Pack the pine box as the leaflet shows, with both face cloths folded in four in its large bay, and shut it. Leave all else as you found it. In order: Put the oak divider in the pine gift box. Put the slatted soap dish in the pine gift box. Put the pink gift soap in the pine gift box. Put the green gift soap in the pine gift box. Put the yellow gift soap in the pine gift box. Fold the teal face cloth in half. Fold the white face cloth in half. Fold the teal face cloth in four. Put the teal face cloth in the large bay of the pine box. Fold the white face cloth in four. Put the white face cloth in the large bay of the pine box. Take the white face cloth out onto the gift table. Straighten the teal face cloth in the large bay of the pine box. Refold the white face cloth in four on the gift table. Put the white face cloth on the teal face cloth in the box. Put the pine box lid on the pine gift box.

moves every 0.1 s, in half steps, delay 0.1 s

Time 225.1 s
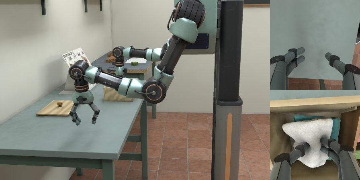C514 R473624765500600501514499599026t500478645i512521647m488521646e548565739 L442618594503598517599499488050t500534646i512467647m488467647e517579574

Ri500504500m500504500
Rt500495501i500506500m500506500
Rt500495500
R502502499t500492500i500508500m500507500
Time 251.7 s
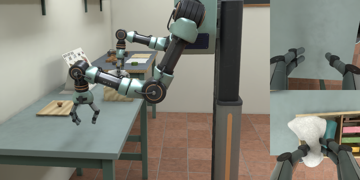C514 R472596760491600496513505599014t500485644i512516646m488516646e555555750 L442618594503598517599499488050t500534646i512467647m488467647e517579574

R497486467
R498488464503500500500
R497492467504500502500
R499494468
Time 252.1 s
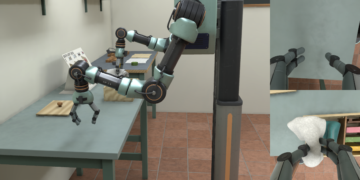C514 R471594753489599499513502599014t500485644i512516646m488516646e554558748 L442618594503598517599499488050t500534646i512467647m488467647e517579574

R501494474503500500500
R501494482
R502496489
hold
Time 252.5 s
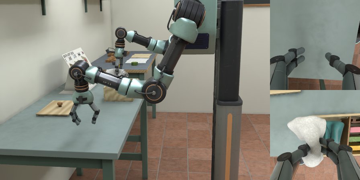C514 R470593748488599501513500599014t500485644i512516646m488516646e552561745 L442618594503598517599499488050t500534646i512467647m488467647e517579574

hold
R502498499
hold
R502498499
hold
R502498499
hold
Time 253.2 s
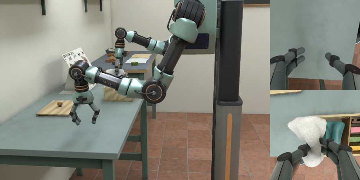C514 R470593747489599501513500599014t500485644i512516646m488516646e552561745 L442618594503598517599499488050t500534646i512467647m488467647e517579574

hold
R502498489501500502500
R500498480502502503500
R500500470501502504500
R498502464502500506500
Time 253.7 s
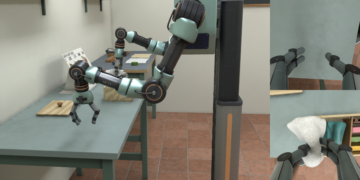C514 R470593745487599502514500599014t500485644i512516646m488516646e552562744 L442618594503598517599499488050t500534646i512467647m488467647e517579574

R495502461502500506500
R491502462501500504500
R491504462501500504500
R491504462
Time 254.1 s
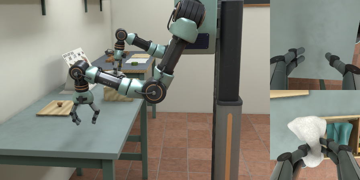C514 R468594737483599502514500599014t500485644i512516646m488516646e551567738 L442618594503598517599499488050t500534646i512467647m488467647e517579574

R492504463501500502500
R494506462
R495506461501500502500
R494504459
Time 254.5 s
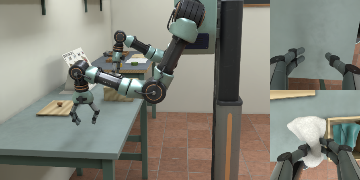C514 R466596729482598503514500599014t500485644i512516646m488516646e548573729 L442618594503598517599499488050t500534646i512467647m488467647e517579574

R495506461501500502500
R495508461
R497510462
R495508464
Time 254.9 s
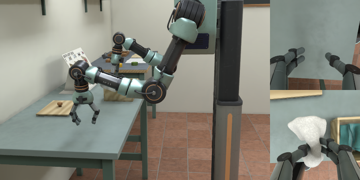C514 R464598720481598503514500599014t500485644i512516646m488516646e546578719 L442618594503598517599499488050t500534646i512467647m488467647e517579574

R495510466499502498500
R492510466500500497500
R491510464500500497500
R492510463500500497500
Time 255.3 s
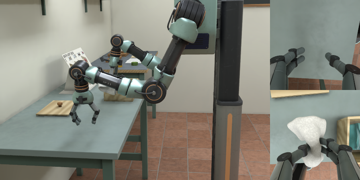C514 R462601713483598503514500599014t500485644i512516646m488516646e543581708 L442618594503598517599499488050t500534646i512467647m488467647e517579574

R493512465500500497500
R493514465500500497500
R493516468499500496500
R491516469499500496500
